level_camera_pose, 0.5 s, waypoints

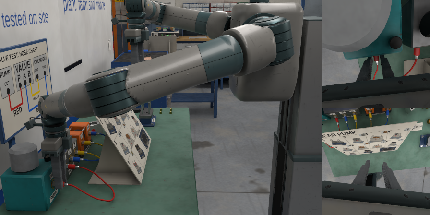R -95 243 1318, 0 100 0, 31 0 95, 40. L -334 539 975, -1 100 0, 6 0 100, 24. Base. Camera 607, 0 29 96, 100 2 0
R476561580500600500531500595040 L416635494499600500506500600024 B500500500

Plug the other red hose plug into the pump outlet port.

L418632493500600500506500600040
